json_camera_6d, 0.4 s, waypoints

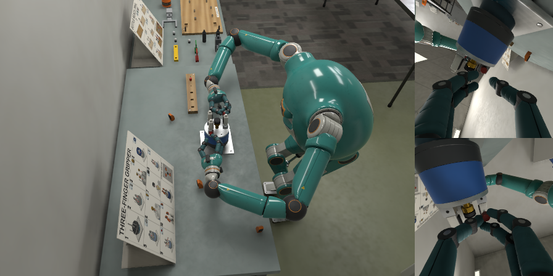R 68 -117 1415, 21 69 -69, 96 -27 1, 0, tips 0 -8 145, 12 13 147, -12 -1 143. L 12 7 1335, -5 -79 61, -89 31 34, 17, tips 0 18 145, 12 -17 147, -12 -17 146. Base. Camera 1153, 0 -64 -77
{"right": {"position": [0.068, -0.117, 1.415], "rotation": [0.181, 0.668, 0.722, 0.962, -0.273, 0.012], "gripper": 0.000, "thumb": [0.000, -0.008, 0.145], "index": [0.012, 0.013, 0.147], "middle": [-0.012, -0.001, 0.143]}, "left": {"position": [0.012, 0.007, 1.335], "rotation": [0.459, 0.522, 0.719, -0.888, 0.310, 0.341], "gripper": 0.017, "thumb": [0.000, 0.018, 0.145], "index": [0.012, -0.017, 0.147], "middle": [-0.012, -0.017, 0.146]}, "base": [0.000, 0.000, 0.000]}

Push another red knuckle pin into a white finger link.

{"right": {"position": [0.068, -0.112, 1.419], "rotation": [0.177, 0.647, 0.742, 0.965, -0.261, -0.003], "gripper": 0.000, "thumb": [0.000, 0.005, 0.139], "index": [0.012, -0.009, 0.137], "middle": [-0.012, -0.006, 0.140]}, "left": {"position": [0.013, 0.007, 1.335], "rotation": [0.459, 0.522, 0.719, -0.887, 0.310, 0.341], "gripper": 0.019, "thumb": [0.000, 0.018, 0.146], "index": [0.012, -0.017, 0.147], "middle": [-0.012, -0.017, 0.147]}, "base": [0.000, 0.000, 0.000]}
